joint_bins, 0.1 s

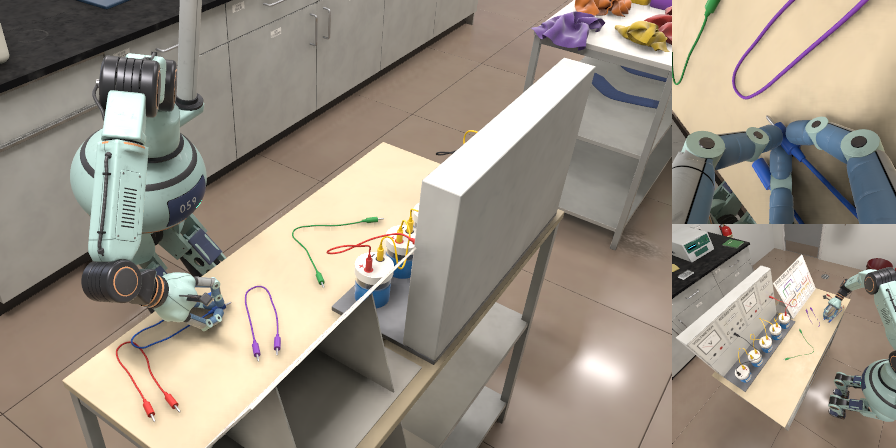R joints 56 53 78 46 81 31, 370 -331 15, 28 68 -68, -26 -63 -73, 8, tips 0 -10 143, 12 4 144, -12 4 144. Torso joints 205. Base. Camera 1028 -1092 984, -37 70 -61, 88 48 2

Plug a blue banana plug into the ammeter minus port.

128 127 128 128 129 129 0 128 128 128 128 128 128 128 128 128 128 128 128 128
